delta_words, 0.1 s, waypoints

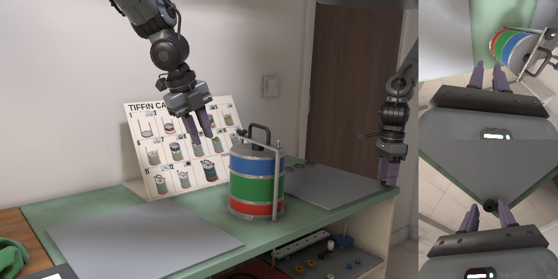R 564 379 1109, 0 100 0, -2 0 100, 44. L -16 191 855, 33 93 18, 81 -37 45, 24. Base. Camera 414, 0 23 97, 100 -1 0

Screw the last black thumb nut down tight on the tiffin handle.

R down 8 away 1 tipaway 0 L right 1 tipaway 0
